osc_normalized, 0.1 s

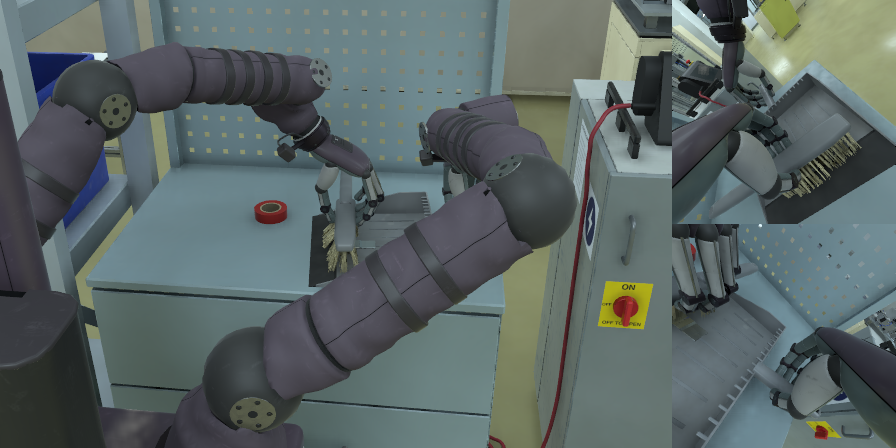R 604 -423 53, 0 -2 -100, 97 23 0, 16, tips 15 27 139, 20 58 141, 4 57 140, -13 56 136, -27 55 121. L 582 -232 62, 8 2 -100, -9 100 1, 30, tips 15 -19 139, 22 -64 141, 4 -64 140, -12 -64 136, -27 -62 120. Camera -596 -389 708, 86 13 -49, 14 -99 -2

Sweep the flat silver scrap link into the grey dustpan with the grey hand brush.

[0.000, 0.000, 0.000, 0.000, 0.000, 0.000, 0.99, 0.000, 0.000, 0.000, 0.000, 0.000, 0.000, 0.000, 0.000, 0.000, 0.000, 0.000, 0.000, 0.000, 0.000, 0.000, 0.007, -0.032, 0.015, 0.000, 0.000, 0.000, 0.73, 0.000, 0.000, 0.000, 0.000, 0.000, 0.000, 0.000, 0.000, 0.000, 0.000, 0.000, 0.000, 0.000, 0.000, 0.000]
